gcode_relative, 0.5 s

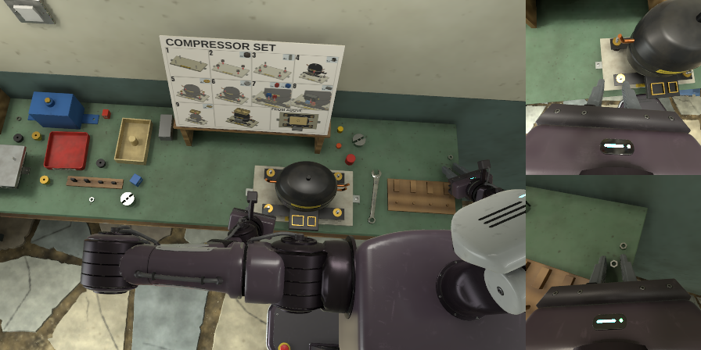R 482 -271 17, 69 26 -67, 35 -94 0, 25. L 292 305 130, 56 -10 -82, -17 -98 0, 32. Base. Camera -15 275 1339, 32 2 -95, 5 -100 0

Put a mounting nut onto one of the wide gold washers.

T1 G91 G1 X0.2 Y0.6 Z-1.5 A0.0 B-0.4 C0.1 S21.9
